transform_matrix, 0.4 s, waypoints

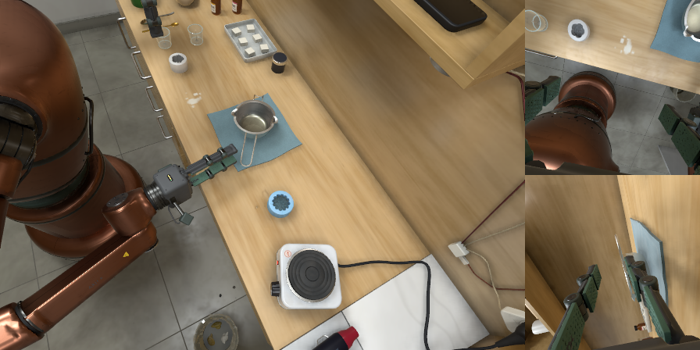R 560 -406 835, 99 17 -3, -3 -1 -100, 40. L 501 -101 1030, 0 0 -100, 0 -100 0, 138. Camera 427 -725 1438, 28 35 -89, 89 -45 10
right matrix: 0.168 -0.031 0.985 0.560 -0.986 -0.005 0.168 -0.406 0.000 -1.000 -0.031 0.835; gripper: 0.040
left matrix: 1.000 0.000 -0.002 0.501 0.000 -1.000 0.001 -0.101 -0.002 -0.001 -1.000 1.030; gripper: 0.138

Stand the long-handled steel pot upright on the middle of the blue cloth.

right matrix: 0.169 -0.025 0.985 0.541 -0.986 -0.004 0.169 -0.409 0.000 -1.000 -0.025 0.870
left matrix: 1.000 -0.001 0.000 0.501 -0.001 -1.000 0.001 -0.101 0.000 -0.001 -1.000 1.030
